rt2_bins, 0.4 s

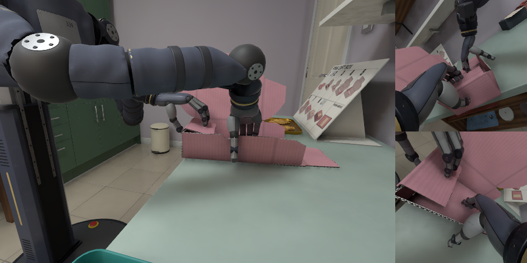R 620 -25 825, 1 -13 -99, 5 99 -13, 96, tips 15 -12 123, 21 104 125, 4 106 126, -13 107 122, -28 105 102. L 494 31 866, 50 5 -86, -86 -8 -51, 52, tips 15 -13 125, 21 -80 125, 4 -81 125, -12 -80 122, -28 -83 109. Base. Camera 633 -507 1011, -22 94 -27, 97 23 1

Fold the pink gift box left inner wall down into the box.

0 128 128 128 128 128 128 0 128 128 128 128 128 128 128 128 128 128 128 128 128 128 128 129 128 123 126 151 128 119 128 128 128 128 128 128 128 128 128 128 128 128 128 128 128 128 128 128
